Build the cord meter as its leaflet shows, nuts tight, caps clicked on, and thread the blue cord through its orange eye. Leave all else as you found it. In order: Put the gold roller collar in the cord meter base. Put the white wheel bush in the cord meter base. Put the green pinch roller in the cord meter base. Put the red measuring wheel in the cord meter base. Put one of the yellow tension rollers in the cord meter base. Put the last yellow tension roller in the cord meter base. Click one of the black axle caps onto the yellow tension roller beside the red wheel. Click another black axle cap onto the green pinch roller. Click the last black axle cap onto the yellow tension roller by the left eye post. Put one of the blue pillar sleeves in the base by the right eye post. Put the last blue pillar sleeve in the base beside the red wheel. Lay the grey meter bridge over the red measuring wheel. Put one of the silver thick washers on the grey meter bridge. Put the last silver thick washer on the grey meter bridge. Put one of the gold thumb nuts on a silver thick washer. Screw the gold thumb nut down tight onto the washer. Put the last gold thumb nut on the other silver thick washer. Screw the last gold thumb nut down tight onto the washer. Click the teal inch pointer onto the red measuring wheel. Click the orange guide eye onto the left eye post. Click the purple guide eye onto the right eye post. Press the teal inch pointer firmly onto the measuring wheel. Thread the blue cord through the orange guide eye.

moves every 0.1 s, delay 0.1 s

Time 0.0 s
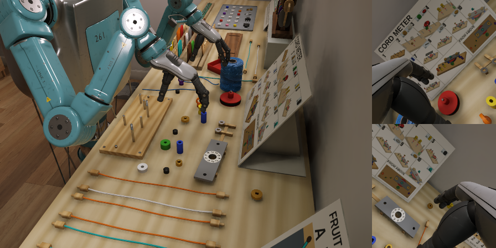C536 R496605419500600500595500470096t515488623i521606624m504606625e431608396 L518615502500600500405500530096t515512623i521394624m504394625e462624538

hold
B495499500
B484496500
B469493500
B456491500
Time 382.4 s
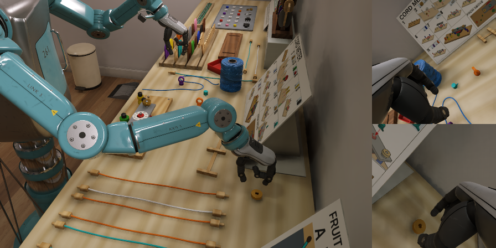C536 R543646389499600500598501480024t515519624i515574626m506544574e449597373 L489617526500600500401500511017t515475624i515431626m507456574e409603560

R503508500
hold
R500500500499500500500
hold
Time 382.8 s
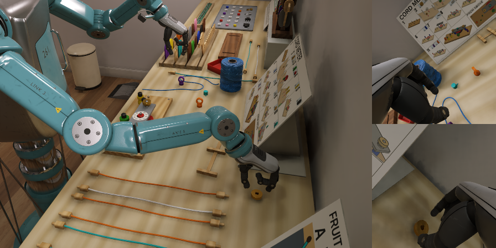C536 R545650388500600501598500480024t515519624i515574626m506544574e450597376 L489617526500600500401500511017t515475624i515431626m507456574e409603560

hold
R501502500500497500500
R501504500500494500500
R501505500500491500500
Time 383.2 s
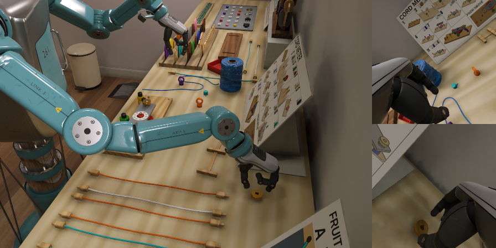C536 R545650388500600500598500481024t515519624i515574626m506544574e450597376 L489617526500600500401500511017t515475624i515431626m507456574e409603560

R501507499500489500500
R501508499500490500500
R501509499500493500500
R500509500501496500500
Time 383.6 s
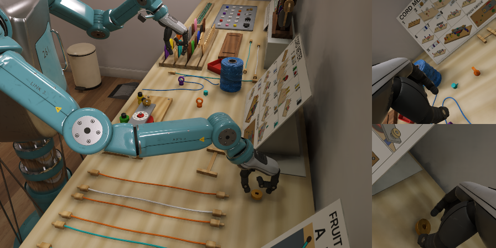C536 R545652388500600500600500494024t515519624i515574626m506544574e450596375 L489617526500600500401500511017t515475624i515431626m507456574e409603560

R499508501
R500506500
R500505500
hold
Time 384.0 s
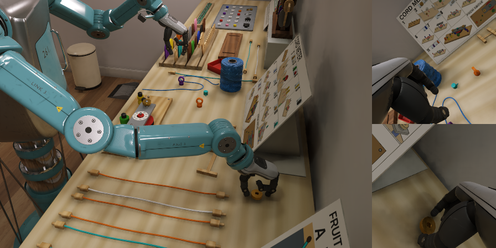C536 R545656388500600500600500499024t515519624i515574626m506544574e451597376 L489617526500600500401500511017t515475624i515431626m507456574e409603560

hold
hold
Rt500505500i500494499
hold
Ri500494500
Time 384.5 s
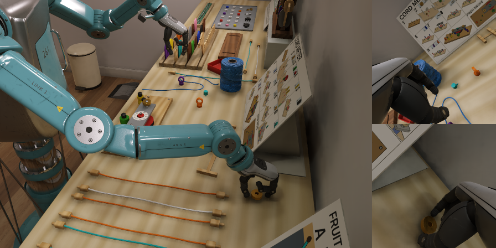C536 R545657388500600500600500499023t515520624i515573626m506544574e451597377 L489617526500600500401500511017t515475624i515431626m507456574e409603560

Rt500503500i500496500
Rt500503500i500496500
Rt500503500i500495500
Rt500499500
